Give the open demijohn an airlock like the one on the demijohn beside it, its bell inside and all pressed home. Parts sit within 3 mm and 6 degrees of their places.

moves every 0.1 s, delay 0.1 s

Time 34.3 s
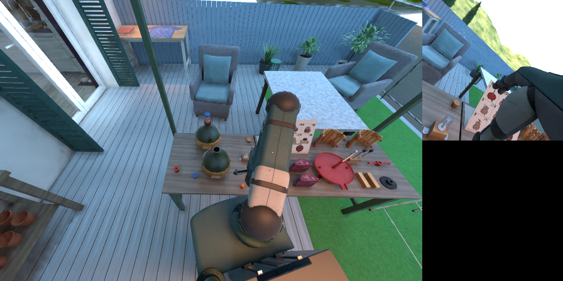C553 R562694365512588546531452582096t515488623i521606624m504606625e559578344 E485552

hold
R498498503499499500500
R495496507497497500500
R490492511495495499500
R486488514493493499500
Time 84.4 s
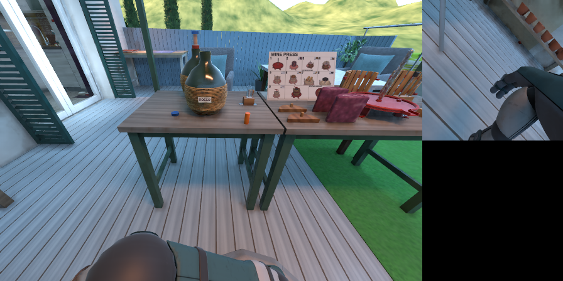C535 R400683250500600500400500491078t515500624i521593625m504593626e478558262 E485534

hold
hold
hold
E511498
E534495
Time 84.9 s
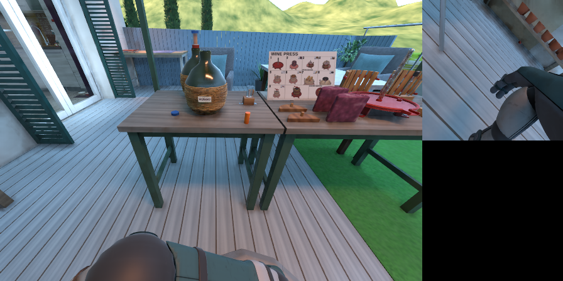C535 R400684250500600500400500491078t515500624i521593625m504593626e478558262 E485534

E564492
E596488
E624485
E647482
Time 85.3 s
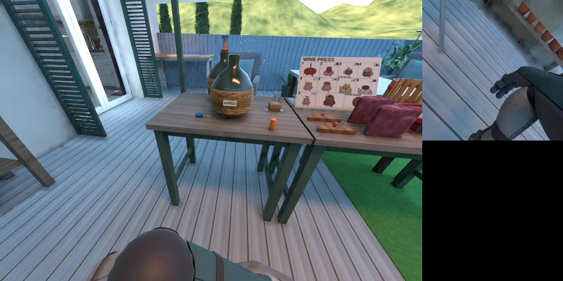C533 R407684270500600500401500511078t515500624i521593625m504593626e485559266 E497533

E662480
E668479
E666479
E655480
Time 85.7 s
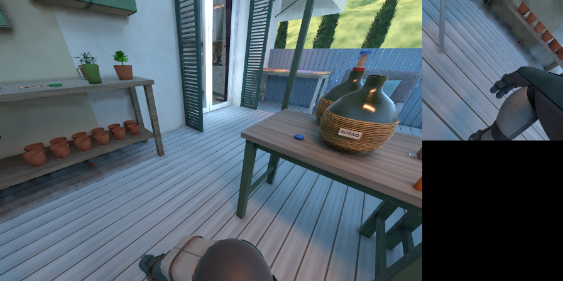C529 R451686317500600500427500568078t515500624i521593625m504593626e511561267 E534528

E636483
E609486
E577491
hold
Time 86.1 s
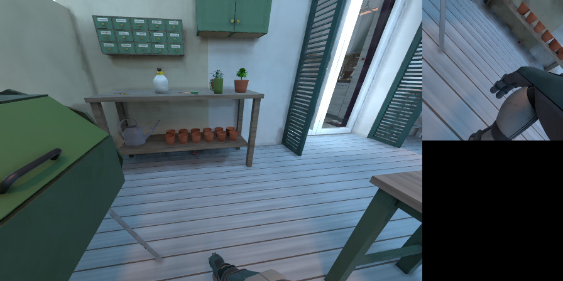C524 R512688329500600500479500598078t515500624i521593625m504593626e532563253 E568524

hold
hold
hold
hold
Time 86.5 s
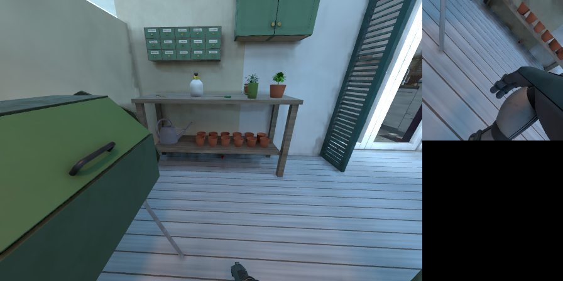C523 R527689326500600500494500600078t515500624i521593625m504593626e536563248 E577523

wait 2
R501500500
R502500500 B500500501
R502500500 B500500503
R502500500 B500500506
R503500500500501500500 B500500509
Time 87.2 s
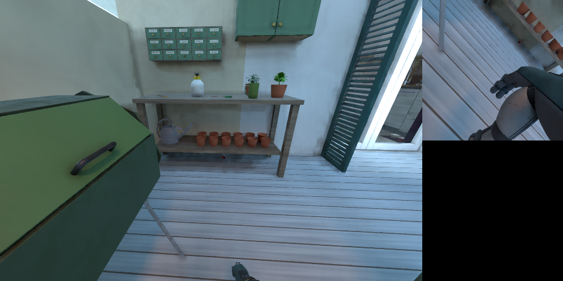C523 R527689326500600500494500600078t515500624i521593625m504593626e536563248 E577523

R505500500 B500500511
R507500500500501500500 B500500512
R509500500500502500500 B500500514
R511499499500502500500 B500500516
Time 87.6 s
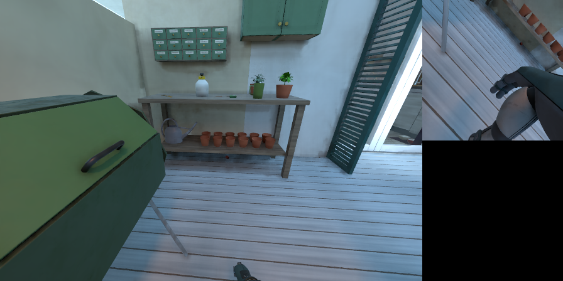C523 R529689326500600500495500600078t515500624i521593625m504593626e536563248 E577523

R513499499500503500500 B500500518
R515500499500503500500 B500500519
R517500499500503500500 B500500520
R518500499500504500500 B500500522
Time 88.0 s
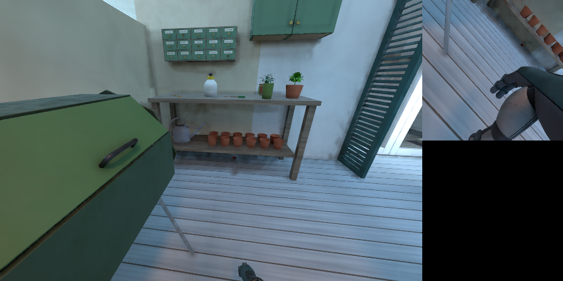C523 R534688326500600500499500600078t515500624i521593625m504593626e539563248 E577523

R519500498500504500500 B500500523
R521500497500504500500 B500500524
R522500497500504500500 B500500524
R523500497500504500500 B500500525
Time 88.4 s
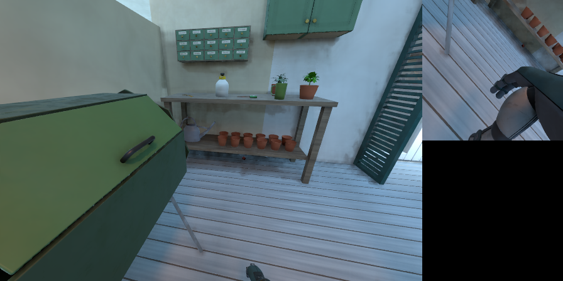C523 R542688325500600500505500600078t515500624i521593625m504593626e542562247 E577523

R524500496500505500500 B500500525
R524500496500505500500 B500500525
R524500496500505500500 B500500525
R524500495500505500500 B500500525
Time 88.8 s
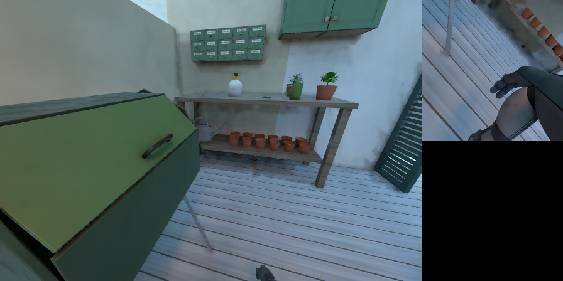C523 R551689324500600500512500599078t515500624i521593625m504593626e546562247 E577523

R524500494500505500500 B500500525
R524500494500504499500 B500500524
R523500494500504499500 B500500523
R523499494500505500500 B500500521
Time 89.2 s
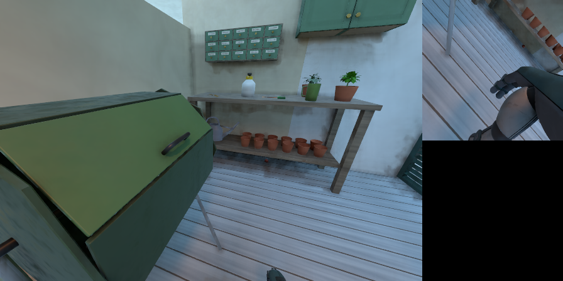C523 R560689321500600500518500598078t515500624i521593625m504593626e550562246 E577523

R522500493500505500500 B500500520
R521500493500504500500 B500500519
R520500493500504500500 B500500518
R518499494500504500500 B500500516
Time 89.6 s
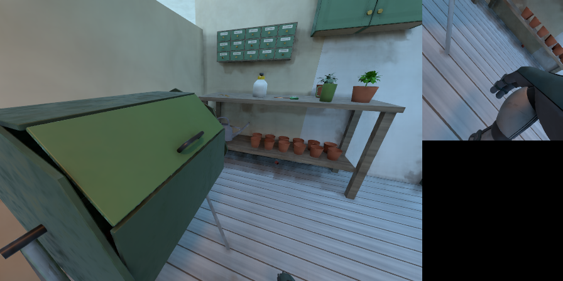C523 R569689319500600500525500597078t515500624i521593625m504593626e554561245 E577523

R517500494500504500500 B500500514
R515500494500503500500 B500500512
R514500495500503500500 B500500510
R512499496 B500500508
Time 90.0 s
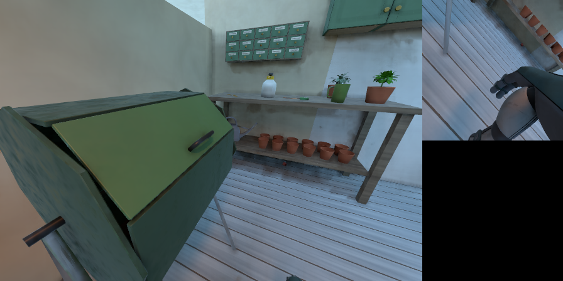C523 R575689317500600500530500595078t515500624i521593625m504593626e556561244 E577523

R510500496500502500500 B500500506
R508500496
R507500497500501500500
R505500498500501500500
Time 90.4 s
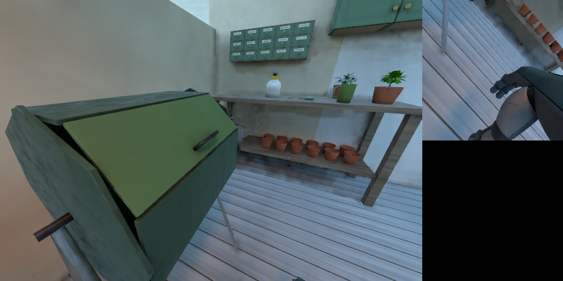C523 R580689315500600500533500594078t515500624i521593625m504593626e558561243 E577523

R504500498
hold
hold
R501500500
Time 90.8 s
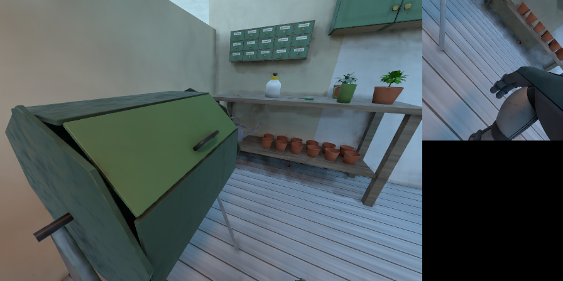C523 R581689314501600500534500594078t515500624i521593625m504593626e559561242 E577523

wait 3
E493501
E472504
E442508
E408513
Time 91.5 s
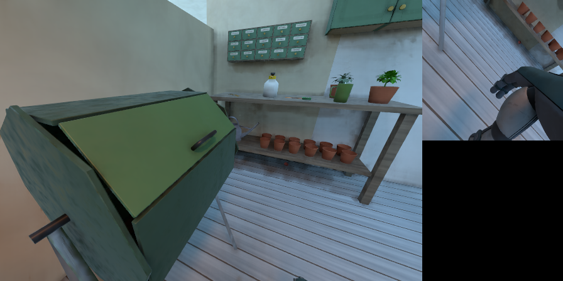C523 R579689316501600500531500595078t515500624i521593625m504593626e558561244 E576523

E378518
E355522
E343524
E341524
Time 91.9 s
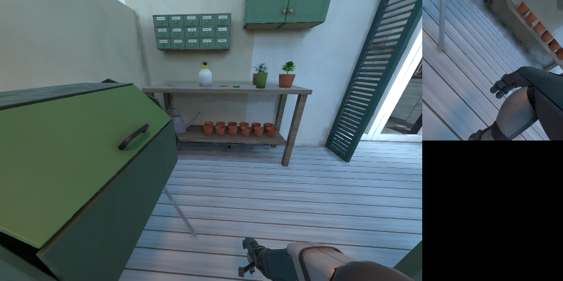C527 R533687342501600500488500599078t515500624i521593625m504593626e545559267 E550527

E350522
E369519
E397515
E433510
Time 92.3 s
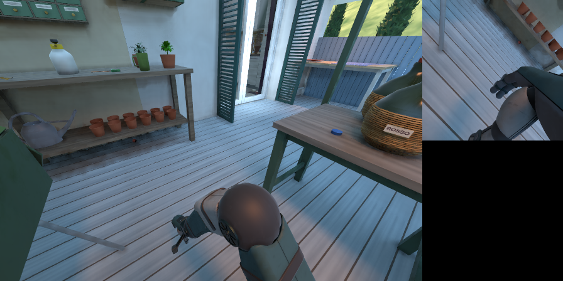C532 R466685341500600501436500577078t515500624i521593625m504593626e516557285 E517532

hold
hold
hold
hold
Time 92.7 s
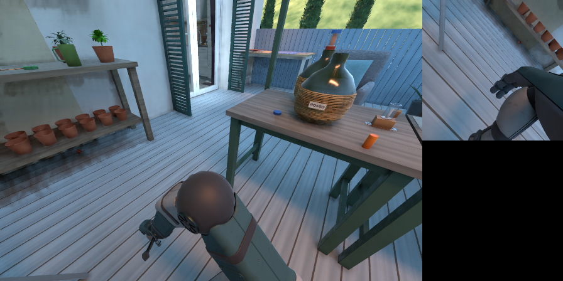C535 R434684326500600501416500555078t515500624i521593625m504593626e498556288 E500534

hold
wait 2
B503500500
B510500500
B520500500
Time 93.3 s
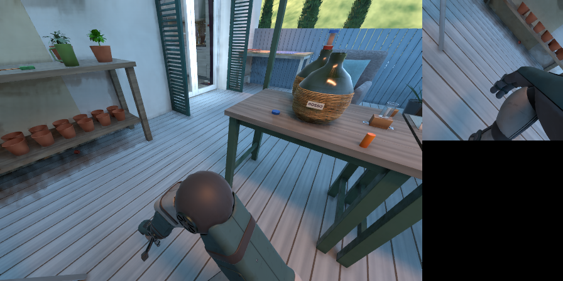C535 R433684326500600501416500554078t515500624i521593625m504593626e498556288 E500534

B531500500
B541500500
B549500500
B556500500
